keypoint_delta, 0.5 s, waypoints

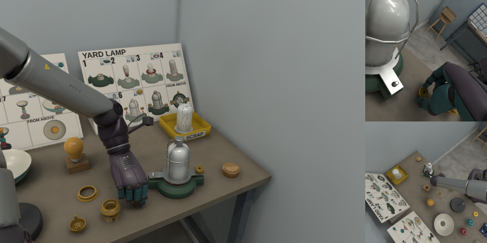R -90 542 514, 0 100 0, 58 0 -81, 11, tips 15 29 124, 16 65 125, 6 44 68, -10 40 60, -21 40 54. Camera 558, 3 50 86, 100 -6 0

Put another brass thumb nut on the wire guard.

R501491500505500492492500509t501508498i501491498m500500497r500501496l500500498
